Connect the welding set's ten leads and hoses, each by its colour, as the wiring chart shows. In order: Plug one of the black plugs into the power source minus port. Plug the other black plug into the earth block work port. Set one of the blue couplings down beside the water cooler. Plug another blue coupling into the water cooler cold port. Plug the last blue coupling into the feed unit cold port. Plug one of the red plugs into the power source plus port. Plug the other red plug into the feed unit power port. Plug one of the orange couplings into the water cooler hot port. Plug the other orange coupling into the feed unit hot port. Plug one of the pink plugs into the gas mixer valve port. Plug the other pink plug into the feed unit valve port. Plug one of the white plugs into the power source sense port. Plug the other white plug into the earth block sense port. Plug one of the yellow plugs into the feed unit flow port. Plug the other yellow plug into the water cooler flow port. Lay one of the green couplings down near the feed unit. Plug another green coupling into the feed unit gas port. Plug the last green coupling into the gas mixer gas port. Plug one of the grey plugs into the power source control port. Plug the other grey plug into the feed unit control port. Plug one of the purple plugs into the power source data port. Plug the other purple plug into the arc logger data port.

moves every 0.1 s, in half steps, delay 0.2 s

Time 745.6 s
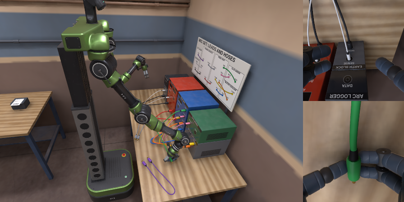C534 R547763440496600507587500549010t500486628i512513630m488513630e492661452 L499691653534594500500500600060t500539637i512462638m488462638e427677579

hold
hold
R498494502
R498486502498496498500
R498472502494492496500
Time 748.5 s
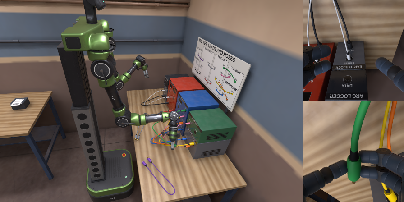C534 R551728446519598496523500597010t500486628i512514630m488513630e458676460 L499691653534594500500500600060t500539637i512462638m488462638e427677579

R521460513500470496500
R523462515500470496500
R529464517500470496500
R531466519500470496500
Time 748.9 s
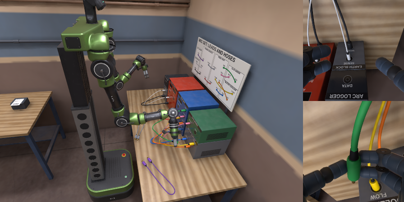C534 R554722448522598499507500600010t500486628i512514630m488513630e457676460 L499691653534594500500500600060t500539637i512462638m488462638e427677579

R537464523500470496500
R539464522500470496500
R545466524500470496500
R553470524500472498500
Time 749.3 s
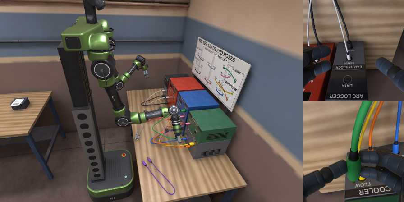C534 R559716451524597502490500600010t500486628i512514630m488513630e460676460 L499691653534594500500500600060t500539637i512462638m488462638e427677579

R561474524500476498500
R565480519502482498500
R561488518502488498500
R549492512
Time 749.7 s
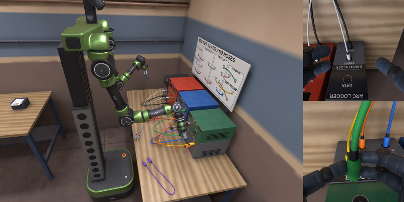C534 R568712455524597506476500597010t500486628i512514630m488513630e467674461 L499691653534594500500500600060t500539637i512462638m488462638e427677579

R534494509500496500500
hold
R506498502500498500500
hold
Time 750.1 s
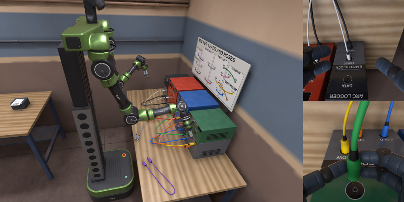C534 R576710458524597507472500596010t500486628i512514630m488513630e473671462 L499691653534594500500500600060t500539637i512462638m488462638e427677579

hold
hold
R506500500
R512502502500498500500
R516502503500496500500
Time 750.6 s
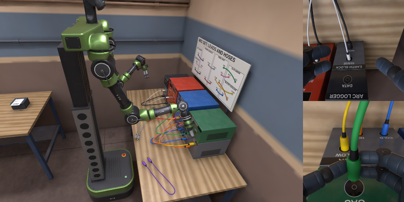C534 R577710458524597507471500596010t500486628i512514630m488513630e474671462 L499691653534594500500500600060t500539637i512462638m488462638e427677579

R516502505
hold
R506500502
hold
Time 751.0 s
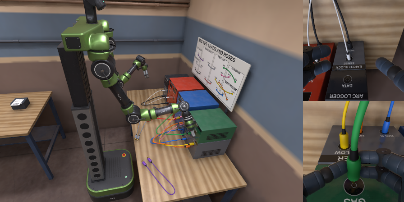C534 R580711459524597508470500595010t500486628i512514630m488513630e476670462 L499691653534594500500500600060t500539637i512462638m488462638e427677579

hold
hold
hold
hold
R500498500
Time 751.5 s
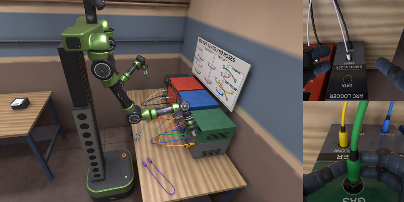C534 R580711459524597508469500595010t500486628i512514630m488513630e477670462 L499691653534594500500500600060t500539637i512462638m488462638e427677579

R502498500
hold
R502498500
R502498500
R504500500
R504500500t500507497i500493496m500493496
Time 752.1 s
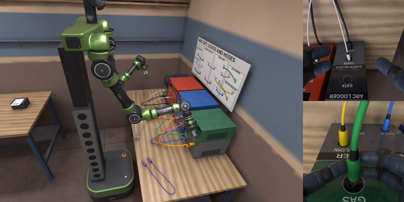C534 R581711459524597508469500595010t500486628i512514630m488513630e477670462 L499691653534594500500500600060t500539637i512462638m488462638e427677579

R504500500
R504498500
R506498500
hold
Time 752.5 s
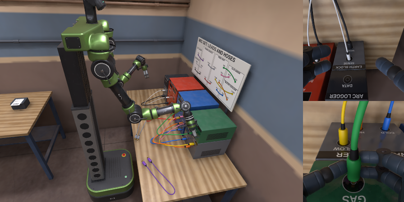C534 R582711459524597508469500595010t500486628i512514630m488513630e478669462 L499691653534594500500500600060t500539637i512462638m488462638e427677579

R506498500
R506498500
R508498502
R498498498
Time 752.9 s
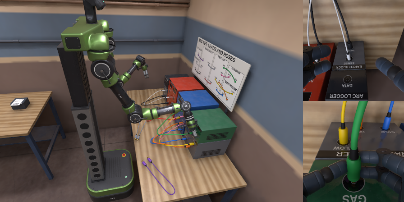C534 R582711459524597508470500595010t500486628i512514630m488513630e479669462 L499691653535594500500500600060t500539637i512462638m488462638e427677579

hold
R496500498
hold
hold
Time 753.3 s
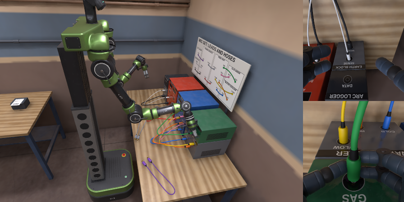C534 R582711459524597508469500595010t500486628i512514630m488513630e478669462 L499691653534594500500500600060t500539637i512462638m488462638e427677579

hold
Ri500492495m500493497
R498498500t500508496i500491495m500492497
R500498500
R502498500t500509496
hold
R504498500
R506498500
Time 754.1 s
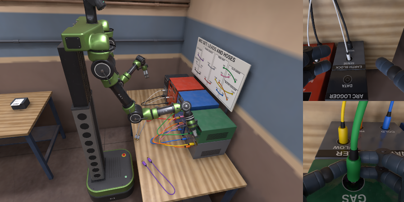C534 R582711459524597508470500595010t500486628i512513630m488513630e479669463 L499691653534594500500500600060t500539637i512462638m488462638e427677579

hold
R506498500
R506498500
R506498500
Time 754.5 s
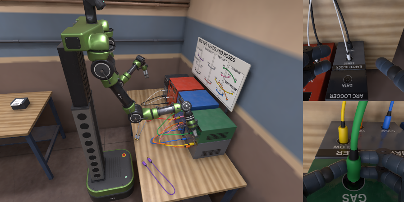C534 R583711459524597508470500595010t500486629i512513630m488513630e479669463 L499691653535594500500500600060t500539637i512462638m488462638e427677579

R506498500
hold
hold
R502498500t500506497i500494496m500494497
